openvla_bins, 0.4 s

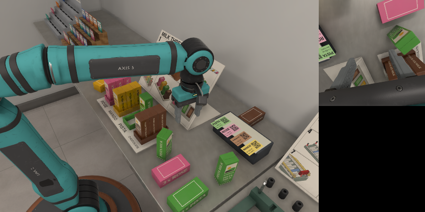R 97 33 774, -1 76 65, -90 29 -34, 66. Base. Camera 694, 0 -77 -64

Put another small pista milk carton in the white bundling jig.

171 161 90 128 136 136 153 128 128 128
